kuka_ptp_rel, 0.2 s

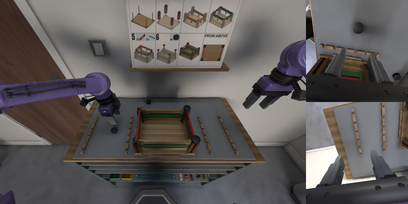R joints 147 78 55 102 -22 -139 77, 431 -428 253, 0 0 -100, 2 100 0, 59. L joints 134 45 49 113 -38 -84 -14, 457 182 140, 0 -6 -100, 100 -2 0, 50. Torso joints 756. Base. Camera 130 -1 592, 69 -1 -72, -1 -100 0

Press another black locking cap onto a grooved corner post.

R: PTP_REL {A1 0.07, A2 -0.02, A3 0.00, A4 -0.01, A5 0.10, A6 -0.10, A7 0.08}
L: PTP_REL {A1 -2.24, A2 1.18, A3 -1.60, A4 0.50, A5 -3.82, A6 1.95, A7 -0.96}
